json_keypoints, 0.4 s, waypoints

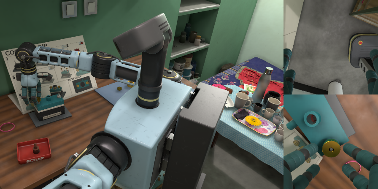R 626 -103 115, 0 -1 -100, -52 85 -1, 36, tips 19 -26 131, 19 26 131, -19 26 131, -19 -26 131. L 337 472 221, 0 0 -100, 0 -100 0, 112, tips 19 66 131, 19 -66 131, -19 -66 131, -19 66 131. Base. Camera -160 576 811, 32 -78 -55, -89 -44 11
{"right": {"points": [625.5, -101.9, 235.1, 640.3, -126.5, 115.3, 611.0, -78.7, 114.9], "thumb": [19.0, -26.2, 130.5], "index": [18.6, 26.1, 130.8], "middle": [-18.6, 26.0, 131.0], "ring": [-18.6, -26.0, 131.0]}, "left": {"points": [337.6, 472.1, 340.6, 337.4, 406.0, 220.8, 337.5, 537.7, 220.5], "thumb": [18.6, 66.1, 131.0], "index": [18.6, -66.1, 131.0], "middle": [-18.6, -66.1, 131.0], "ring": [-18.6, 66.1, 131.0]}, "base": [0.0, 0.0, 0.000]}

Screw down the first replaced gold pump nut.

{"right": {"points": [612.0, -91.9, 235.1, 640.1, -98.0, 115.3, 585.2, -87.8, 114.9], "thumb": [19.0, -26.1, 130.5], "index": [18.6, 26.6, 130.7], "ring": [-18.6, -25.6, 131.1]}, "left": {"points": [337.6, 472.0, 340.7, 337.4, 405.9, 220.9, 337.5, 537.6, 220.5]}, "base": [0.1, 0.0, 0.000]}
